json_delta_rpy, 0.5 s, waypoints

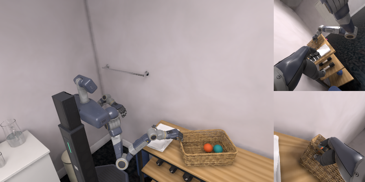R 387 -585 107, 44 -35 -83, 64 -53 56, 3, tips 21 38 123, 28 58 125, 4 54 123, -12 53 120, -27 59 109. L 325 -40 150, -2 -42 -91, 4 90 -43, 48, tips 15 -16 124, 21 -78 125, 4 -78 125, -13 -79 122, -28 -81 109. Camera -543 -1021 999, 68 60 -42, 63 -78 -8

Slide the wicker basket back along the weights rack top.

{"right": {"position": {"x": -13.6, "y": 21.0, "z": -0.4}, "rotation": {"roll": -0.8, "pitch": -0.1, "yaw": 4.7}, "grip": 0.00, "thumb": {"thumb_x": -6.8, "thumb_y": 25.2, "thumb_z": -11.3}, "index": {"index_x": -7.7, "index_y": -17.9, "index_z": -8.2}, "middle": {"middle_x": -0.1, "middle_y": -1.7, "middle_z": -1.4}, "ring": {"ring_x": 0.0, "ring_y": -0.2, "ring_z": -0.1}, "little": {"little_x": 0.5, "little_y": -0.7, "little_z": -0.5}}, "left": {"position": {"x": 0.1, "y": 0.2, "z": -0.1}, "thumb": {"thumb_x": 0.1, "thumb_y": 0.2, "thumb_z": 0.0}, "index": {"index_x": 0.0, "index_y": -0.5, "index_z": 0.0}, "middle": {"middle_x": 0.0, "middle_y": -0.2, "middle_z": 0.0}, "ring": {"ring_x": 0.0, "ring_y": -0.2, "ring_z": 0.0}, "little": {"little_x": 0.1, "little_y": -0.2, "little_z": 0.0}}}
